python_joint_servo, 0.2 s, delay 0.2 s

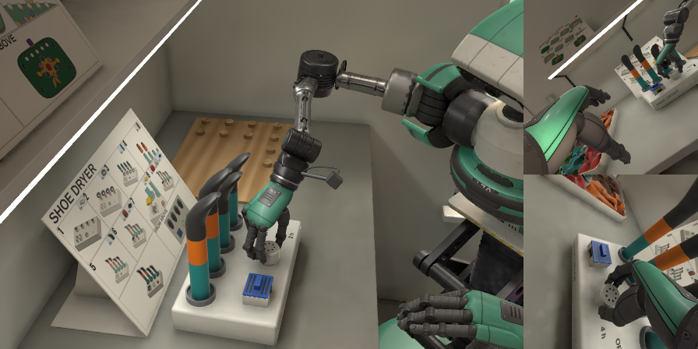R joints 117 54 -101 109 69 -59 48, 591 -148 85, 0 0 -100, 97 26 0, 37, tips 16 20 124, 24 72 125, 7 72 125, -11 43 56, -22 42 51. L joints 33 45 12 114 93 -66 -29, 553 245 201, 41 -46 -79, -52 59 -62, 96, tips 15 12 123, 21 -106 124, 4 -106 125, -13 -107 122, -28 -104 102. Torso joints 140. Base. Camera 1035 565 806, -43 -72 -54, -86 51 1
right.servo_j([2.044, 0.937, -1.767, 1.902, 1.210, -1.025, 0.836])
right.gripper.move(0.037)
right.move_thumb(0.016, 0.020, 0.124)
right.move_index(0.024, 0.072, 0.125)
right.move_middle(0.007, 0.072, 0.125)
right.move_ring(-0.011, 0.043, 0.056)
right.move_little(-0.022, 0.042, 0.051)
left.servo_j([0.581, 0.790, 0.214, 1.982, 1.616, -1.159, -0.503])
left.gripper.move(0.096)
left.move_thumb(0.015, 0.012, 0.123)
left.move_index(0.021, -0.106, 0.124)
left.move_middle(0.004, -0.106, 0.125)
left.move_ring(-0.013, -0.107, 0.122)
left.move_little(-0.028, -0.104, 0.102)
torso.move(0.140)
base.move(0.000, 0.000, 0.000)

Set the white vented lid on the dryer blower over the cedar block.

right.servo_j([2.035, 0.939, -1.770, 1.905, 1.198, -1.018, 0.841])
right.gripper.move(0.023)
right.move_thumb(0.016, 0.037, 0.120)
right.move_index(0.023, 0.063, 0.123)
right.move_middle(0.006, 0.064, 0.123)
right.move_ring(-0.011, 0.043, 0.055)
right.move_little(-0.022, 0.042, 0.050)
